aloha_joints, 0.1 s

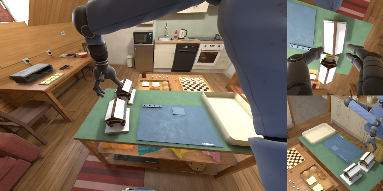R joints 123 0 -102 104 -70 28 98, 592 207 1113, 1 4 -100, -14 99 3, 69, tips 0 -47 177, 15 45 178, -15 45 178. Torso joints 651. Base. Camera 141 -27 1479, 76 5 -65, 4 -100 -2
[2.153, 0.007, -1.775, 1.813, -1.216, 0.497, 1.704, 0.46, 0.000, -0.047, 0.177, 0.015, 0.045, 0.178, -0.015, 0.045, 0.178, 0.651, 0.000, 0.000, 0.000]

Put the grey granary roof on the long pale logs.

[2.158, 0.004, -1.777, 1.808, -1.215, 0.504, 1.702, 0.46, 0.000, -0.047, 0.177, 0.015, 0.046, 0.178, -0.015, 0.046, 0.178, 0.651, 0.000, 0.000, 0.000]
